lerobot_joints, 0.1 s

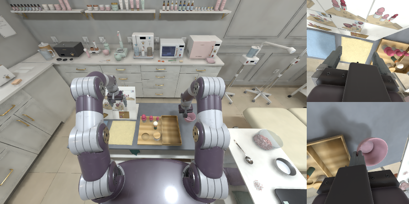R joints 3 45 0 103 -17 32 14, 485 -248 118, 1 -16 -99, -3 -99 16, 4. L joints 9 38 9 80 0 53 -9, 530 265 203, 0 0 -100, 0 -100 0, 94. Torso joints 788. Base. Head 0 48. Camera 23 0 803, 67 0 -75, 0 -100 0
{"right_j1.pos": 3.2, "right_j2.pos": 45.0, "right_j3.pos": 0.0, "right_j4.pos": 103.1, "right_j5.pos": -17.4, "right_j6.pos": 32.0, "right_j7.pos": 13.5, "right_grip.pos": 5, "left_j1.pos": 9.2, "left_j2.pos": 37.5, "left_j3.pos": 8.9, "left_j4.pos": 80.1, "left_j5.pos": 0.0, "left_j6.pos": 53.5, "left_j7.pos": -9.2, "left_grip.pos": 100, "t1.pos": 788.4, "forward.pos": 0.0, "left.pos": 0.0, "turn_left.pos": 0.0, "pan.pos": 0.1, "tilt.pos": 48.1}

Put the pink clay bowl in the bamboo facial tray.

{"right_j1.pos": -3.6, "right_j2.pos": 39.3, "right_j3.pos": 1.4, "right_j4.pos": 109.1, "right_j5.pos": -17.1, "right_j6.pos": 30.9, "right_j7.pos": 14.8, "right_grip.pos": 0, "left_j1.pos": 9.2, "left_j2.pos": 37.5, "left_j3.pos": 9.0, "left_j4.pos": 80.2, "left_j5.pos": 0.0, "left_j6.pos": 53.4, "left_j7.pos": -9.2, "left_grip.pos": 100, "t1.pos": 788.4, "forward.pos": 0.0, "left.pos": -0.1, "turn_left.pos": 0.0, "pan.pos": 0.1, "tilt.pos": 48.1}
